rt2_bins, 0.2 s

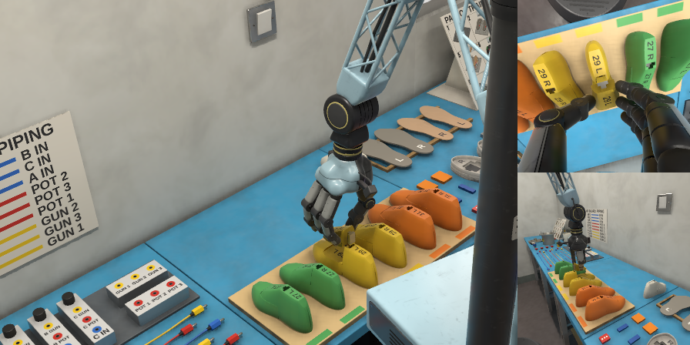R 552 51 123, 3 10 -99, 4 99 10, 34, tips 0 -26 176, 30 27 181, 0 31 180, -30 44 178. Camera -557 700 1067, 78 -33 -53, -44 -89 -9

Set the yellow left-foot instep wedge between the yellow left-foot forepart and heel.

0 128 128 127 129 129 126 222 128 128 128 128 128 128 128 128 128 128 128 128
